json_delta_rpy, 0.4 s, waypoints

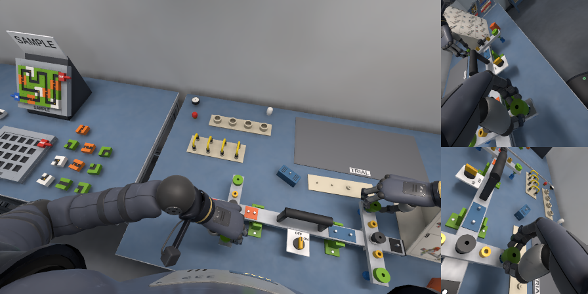R 344 -403 112, 2 0 -100, 37 93 1, 23, tips 16 27 124, 23 63 124, 6 65 125, -10 43 56, -22 42 51. L 225 3 114, 0 0 -100, 11 99 0, 23, tips 15 -27 124, 24 -65 126, 5 -64 125, -10 -43 56, -22 -42 51. Base. Head 6 57. Camera 120 7 690, 54 6 -84, 10 -99 0

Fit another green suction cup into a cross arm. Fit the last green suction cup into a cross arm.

{"right": {"position": {"x": 0.1, "y": -0.3, "z": -10.6}, "grip": 0.07, "thumb": {"thumb_x": 0.4, "thumb_y": 11.1, "thumb_z": -2.9}, "index": {"index_x": -0.7, "index_y": -3.9, "index_z": -1.2}, "middle": {"middle_x": 0.0, "middle_y": -6.7, "middle_z": -2.6}, "ring": {"ring_x": -0.1, "ring_y": 0.3, "ring_z": -0.1}, "little": {"little_x": 0.7, "little_y": -0.9, "little_z": 0.8}}, "left": {"position": {"x": 0.3, "y": -0.3, "z": -10.4}, "grip": 0.08, "thumb": {"thumb_x": 1.9, "thumb_y": -17.4, "thumb_z": -5.2}, "index": {"index_x": -2.4, "index_y": 11.9, "index_z": -3.9}, "middle": {"middle_x": 0.8, "middle_y": 6.9, "middle_z": -2.3}, "ring": {"ring_x": -0.4, "ring_y": 0.5, "ring_z": -0.3}, "little": {"little_x": 0.4, "little_y": 0.0, "little_z": -0.1}}, "base": {"forward": -0.1, "left": 0.0, "turn_left": 0.0}, "head": {"pan": -0.1, "tilt": 0.0}}
